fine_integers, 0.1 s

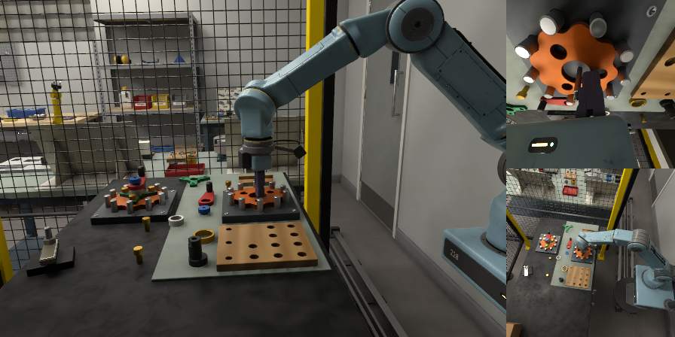R 633 -88 48, 0 0 -100, -26 96 0, 0. Base. Camera 685 692 318, -5 -96 -27, -100 6 -3
63268,-8795,4827,4194,-31105,-50,0,0,0,0

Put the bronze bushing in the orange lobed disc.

63382,-8451,5610,4207,-31103,-50,0,0,-2,0
